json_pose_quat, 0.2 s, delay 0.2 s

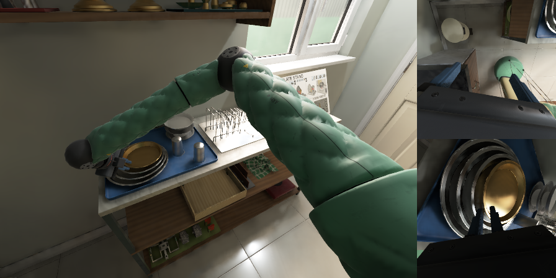R 678 216 62, 52 -26 -82, 74 -36 58, 16. L 444 529 309, 0 0 -100, 0 -100 0, 110. Base. Camera 144 -10 572, 77 -17 -62, -21 -98 1
{"right": {"position": [0.678, 0.216, 0.062], "rotation": [0.257, 0.808, 0.506, 0.158], "gripper": 0.016}, "left": {"position": [0.444, 0.529, 0.309], "rotation": [0.000, 1.000, 0.000, -0.001], "gripper": 0.110}, "base": [0.000, 0.000, 0.000]}

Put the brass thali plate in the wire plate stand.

{"right": {"position": [0.691, 0.207, 0.039]}}
